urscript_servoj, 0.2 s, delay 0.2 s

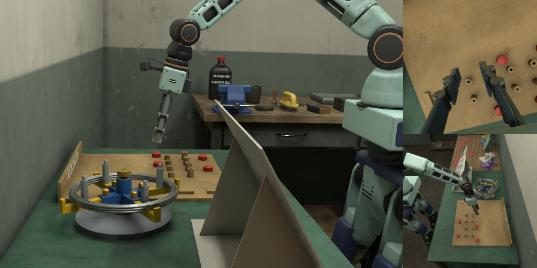R joints 41 48 39 96 -42 37 18, 607 -125 976, 23 0 -97, -3 -100 0, 40. Torso joints 454. Base. Camera 640 1147 1249, -12 -97 -21, -99 11 4
servoj([0.7121, 0.8308, 0.6720, 1.6674, -0.7307, 0.6509, 0.3171])
rq_move(182)
set_torso([0.454])
set_base([0.000, 0.000, 0.0000])

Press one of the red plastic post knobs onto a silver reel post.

servoj([0.8236, 0.8881, 0.6795, 1.6583, -0.7767, 0.6233, 0.2246])
set_base([0.000, 0.000, -0.0004])
